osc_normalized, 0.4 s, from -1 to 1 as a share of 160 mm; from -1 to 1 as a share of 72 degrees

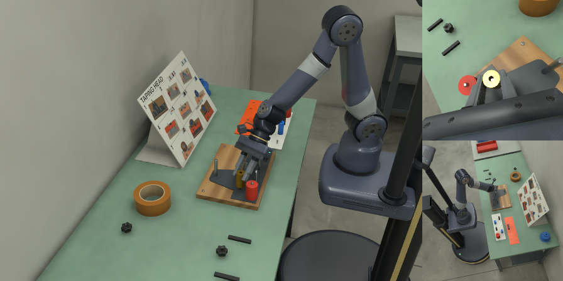R 418 263 85, 27 60 -76, 91 -41 -1, 27. Base. Camera 167 1325 997, 26 -77 -58, -95 -31 -1

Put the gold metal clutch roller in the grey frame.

[0.000, 0.000, -0.107, 0.000, 0.000, 0.000, 0.98, 0.000, 0.000, 0.000]
